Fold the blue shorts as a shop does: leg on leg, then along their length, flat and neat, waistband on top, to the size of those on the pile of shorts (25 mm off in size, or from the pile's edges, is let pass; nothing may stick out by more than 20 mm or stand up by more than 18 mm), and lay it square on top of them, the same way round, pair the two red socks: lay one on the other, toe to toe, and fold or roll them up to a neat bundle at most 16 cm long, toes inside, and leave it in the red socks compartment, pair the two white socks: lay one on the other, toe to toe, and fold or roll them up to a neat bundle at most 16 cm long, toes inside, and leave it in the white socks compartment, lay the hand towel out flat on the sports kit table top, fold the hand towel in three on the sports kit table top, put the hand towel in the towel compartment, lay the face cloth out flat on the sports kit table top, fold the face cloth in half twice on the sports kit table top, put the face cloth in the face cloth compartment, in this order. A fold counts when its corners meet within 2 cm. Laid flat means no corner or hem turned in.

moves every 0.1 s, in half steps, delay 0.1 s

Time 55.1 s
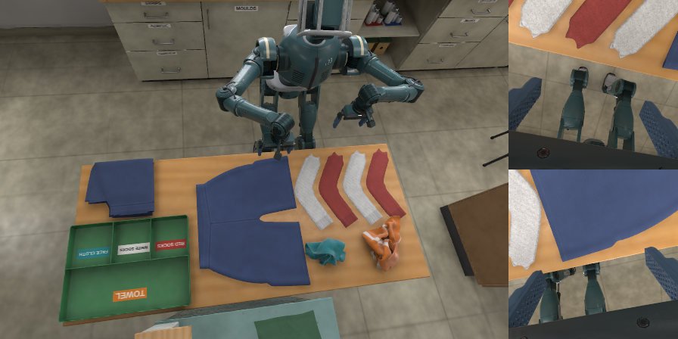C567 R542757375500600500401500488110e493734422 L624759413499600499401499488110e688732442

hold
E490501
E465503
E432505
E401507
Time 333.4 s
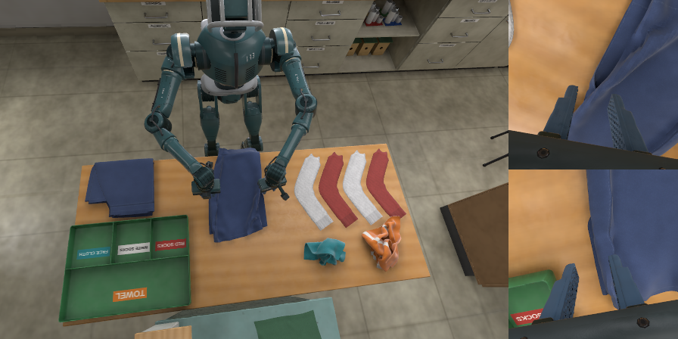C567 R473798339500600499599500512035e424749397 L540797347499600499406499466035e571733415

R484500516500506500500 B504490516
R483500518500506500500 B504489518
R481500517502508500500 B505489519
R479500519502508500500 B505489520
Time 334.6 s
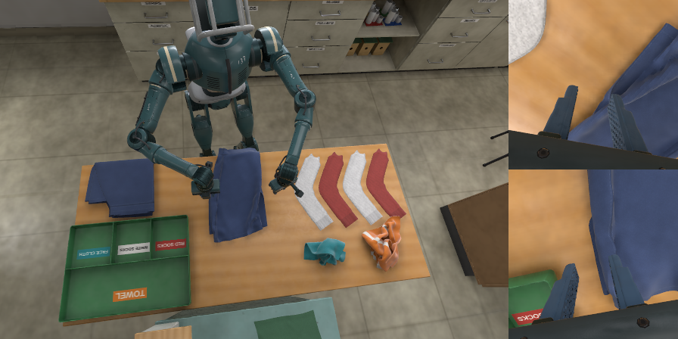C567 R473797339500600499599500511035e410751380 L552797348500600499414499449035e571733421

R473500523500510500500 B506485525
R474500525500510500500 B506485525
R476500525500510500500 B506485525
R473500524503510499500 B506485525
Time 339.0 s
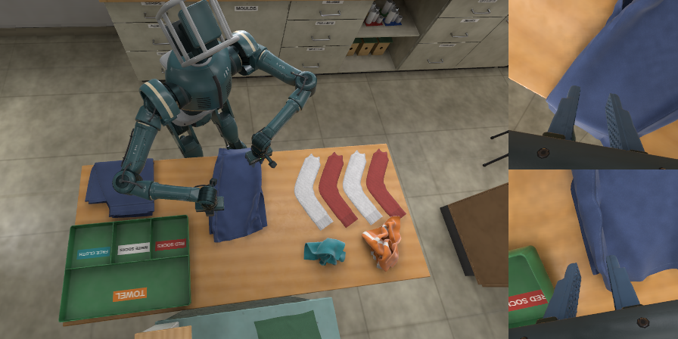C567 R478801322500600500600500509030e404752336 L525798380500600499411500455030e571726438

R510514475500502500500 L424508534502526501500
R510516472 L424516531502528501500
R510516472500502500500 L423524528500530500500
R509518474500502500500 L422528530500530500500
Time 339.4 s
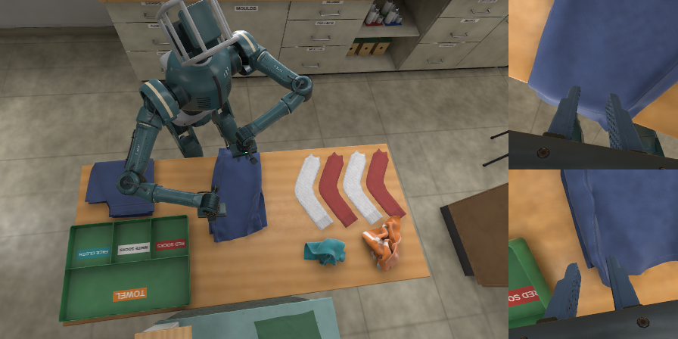C567 R480803317499600500600501508030e408753336 L510800386500600499404500471030e567727433

R507518475498504499500 L425528532500528500500
R506518479 L432526530499526502500
R505518481 L441526525500524503500
R505516484 L452522518502518501500
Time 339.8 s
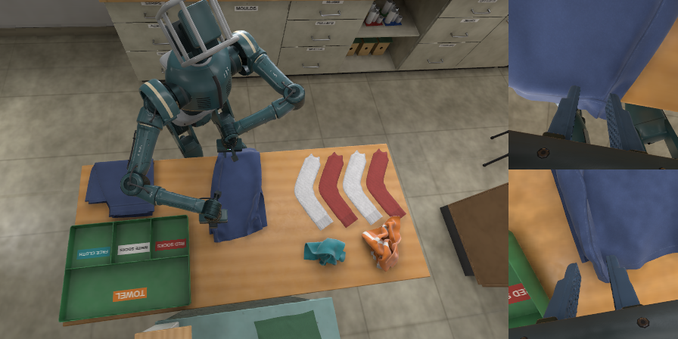C567 R482807311500600500600500506030e410754335 L493807394500600499400499493030e560731425

R506512487 L462518513500514500500
R503506493500502500500 L477510507
hold
hold
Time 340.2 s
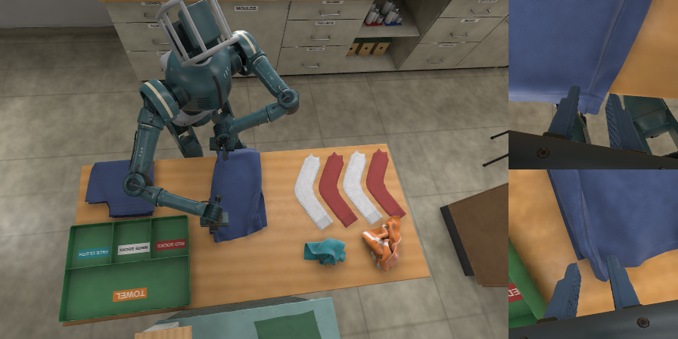C567 R482810309500600500600500505030e412755335 L486810396499600499400499502030e554733421

hold
R497514500499498502492 L501512498500500500496
R497530500500498503500 L503526500
R496546502501498506500 L503540500
R496554502498498506500 L502548501502502501500
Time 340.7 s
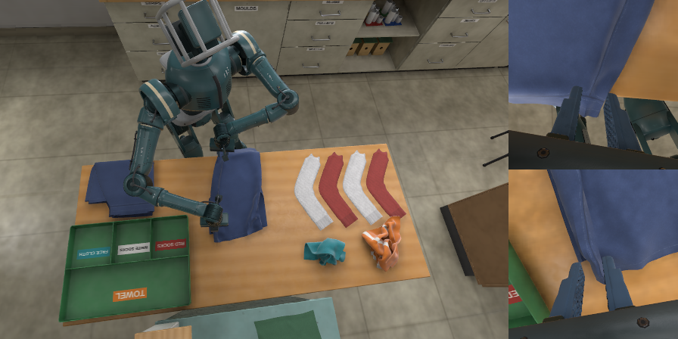C567 R482811309499600499600501506022e412756336 L486812396499600499400499502026e554735421

R496560505498496506500 L500552500
R497560503499496504500 L500550500
R499548504499498504500 L501540498
R500532503499498504500 L500526497
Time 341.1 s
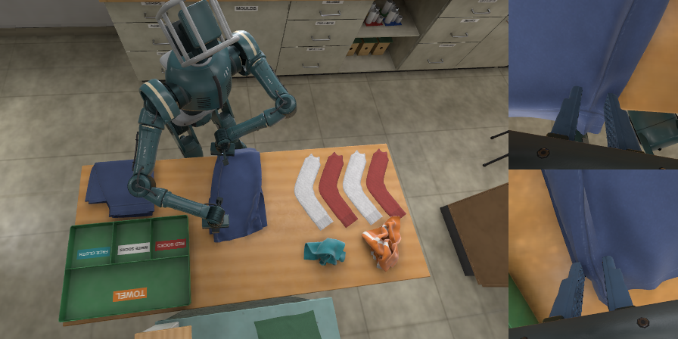C567 R481824310494600499600506508022e415760337 L487823396499600500400499503026e553741421

R502516501 L498512499
hold
hold
L500500500
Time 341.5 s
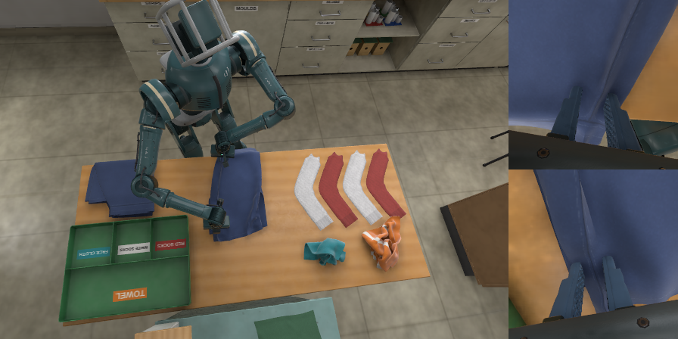C567 R482829310493600498599507509022e416762337 L487827396499600500400499503026e552743420

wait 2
R500502500 L500502500
R500506500 L500506500
R499508502 L500508500
R497508500 L500506500
L500506500
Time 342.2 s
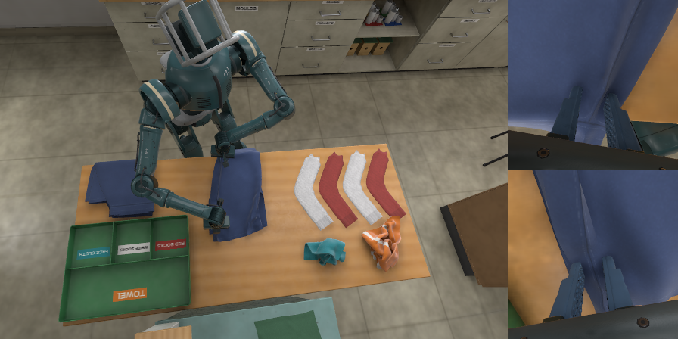C567 R482829310493600498599507509022e416762337 L487828396499600500400499503026e552744420

L500506500
L500508500
L500506500
L500504500
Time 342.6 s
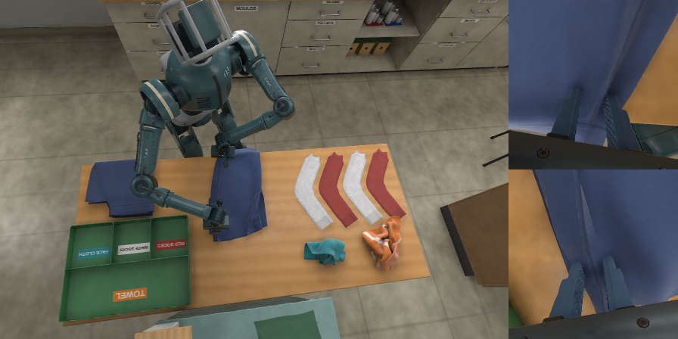C567 R482829310493600498599507509022e416762337 L487829396499600500400499503026e552744420

L500504500
hold
R497508500
hold
hold
hold
L500506500
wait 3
R497510500
hold
hold
R497508500502500501490 L500506500501500498490
R497508500502500501490 L500506500501500498490
R497508500502500501490 L500506500502500501490
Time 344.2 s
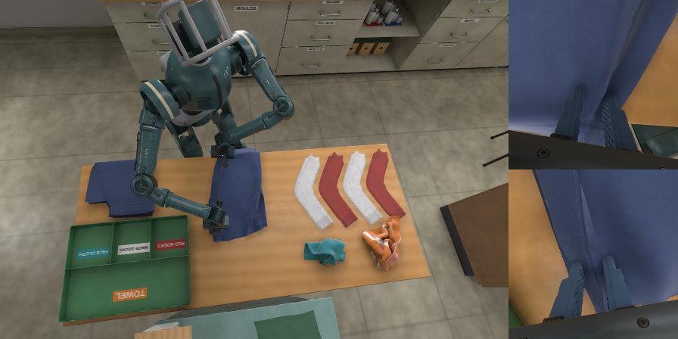C567 R482829310494600498599506509022e416762337 L487829396500600500400500503018e552745420

L500506500502500501492
L500506500500500500494
R497510500500500503494 L500506500
R497508500499500502494 L500506500500500500495
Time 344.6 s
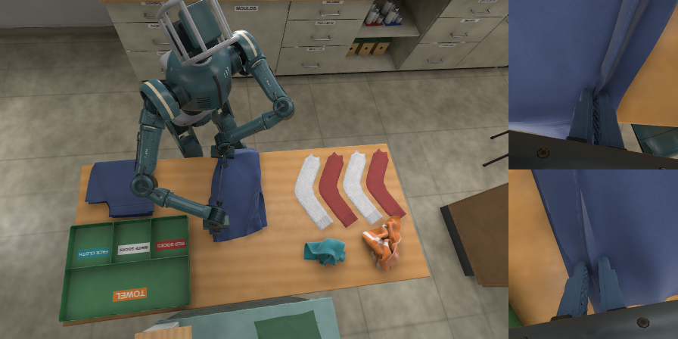C567 R482829310494600499599506509013e416762337 L487829396499600500400499503005e552745420

R497508500499500502495
hold
hold
hold
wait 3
